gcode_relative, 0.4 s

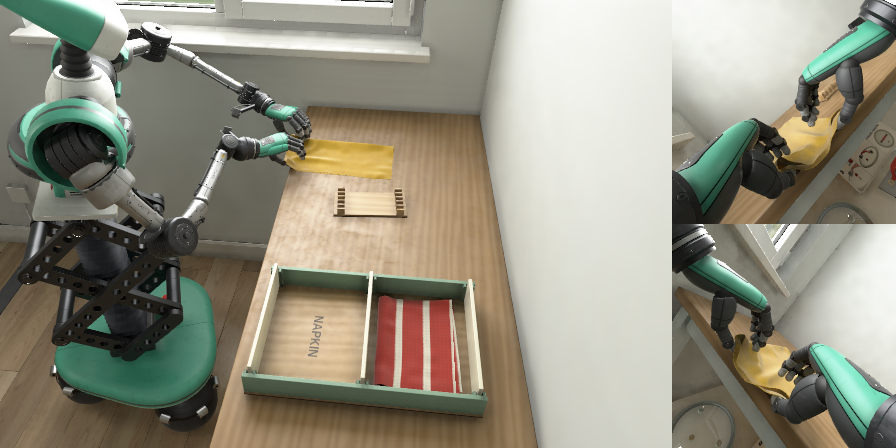R 556 88 26, 56 11 -82, 81 16 57, 29, tips 16 26 124, 21 70 125, 4 71 125, -12 71 122, -28 73 109. L 590 179 24, 40 -41 -82, -57 59 -57, 22, tips 16 -31 122, 21 -65 124, 4 -70 124, -13 -70 121, -27 -72 109. Base. Camera 340 -1290 975, 19 73 -66, 97 -24 0

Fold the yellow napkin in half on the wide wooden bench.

T1 G91 G1 X-5.3 Y-0.9 Z-2.1 A0.1 B0.8 C0.0 S27.2
T1 M100 (thumb) 0.1 -1.3 -0.1
T1 M100 (index) 0.0 -6.7 0.3
T1 M100 (middle) 0.0 -8.0 -0.2
T1 M100 (ring) 0.0 -8.2 0.0
T1 M100 (little) -0.1 -6.9 0.0
T2 G91 G1 X-3.8 Y3.3 Z-1.9 A0.5 B0.6 C-0.1 S0.0
T2 M100 (thumb) -0.1 -2.0 0.5
T2 M100 (index) 0.0 4.7 -0.3
T2 M100 (middle) 0.0 5.8 -0.3
T2 M100 (ring) 0.0 7.7 0.0
T2 M100 (little) 0.0 5.8 0.0
